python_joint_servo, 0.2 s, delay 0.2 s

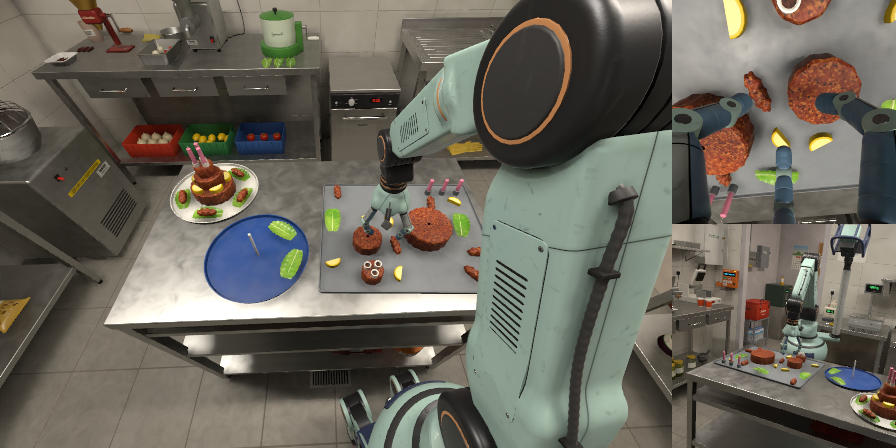R joints 10 16 113 -1 44 -36, 405 -86 944, -3 -3 -100, 89 44 -4, 67, tips 0 -42 147, 36 20 146, -36 21 147. Torso joints 255. Base. Head -20 52. Camera 45 185 1497, 59 -21 -78, -34 -94 0
arm.servo_j([0.181, 0.271, 1.978, -0.016, 0.761, -0.628])
arm.gripper.move(0.067)
arm.move_thumb(0.000, -0.042, 0.147)
arm.move_index(0.036, 0.020, 0.146)
arm.move_middle(-0.036, 0.021, 0.147)
torso.move(0.255)
base.move(0.000, 0.000, 0.000)
head.move(-0.342, 0.899)

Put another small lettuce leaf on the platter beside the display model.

arm.servo_j([0.407, 0.301, 1.914, 0.040, 0.792, -0.696])
arm.move_middle(-0.037, 0.021, 0.147)
